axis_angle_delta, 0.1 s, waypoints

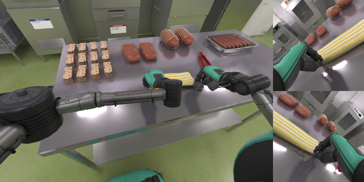R 439 -431 35, 33 -4 -94, 94 -10 33, 0, tips 15 41 125, 23 50 125, 4 51 125, -13 47 122, -27 49 110. L 464 -211 34, 32 -4 -95, -94 10 -32, 0, tips 15 -41 125, 23 -52 126, 4 -51 125, -13 -47 122, -28 -49 110. Camera 140 -23 427, 61 -20 -76, -27 -96 4

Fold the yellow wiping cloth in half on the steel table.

right position: -0.9 0.0 -1.3; rotation: -0.27 0.72 0.64 0.1; thumb: 0.3 2.3 -1.0; index: -0.4 -1.2 -0.5; middle: 0.1 -0.7 -0.3; ring: 0.0 0.1 0.0; little: -0.1 0.1 0.0
left position: -1.0 0.3 -1.4; rotation: -0.26 -0.97 -0.02 1.0; thumb: 0.3 -2.4 -1.0; index: -0.3 1.5 -0.6; middle: 0.1 0.5 -0.3; ring: 0.0 -0.1 0.0; little: 0.1 -0.1 0.0
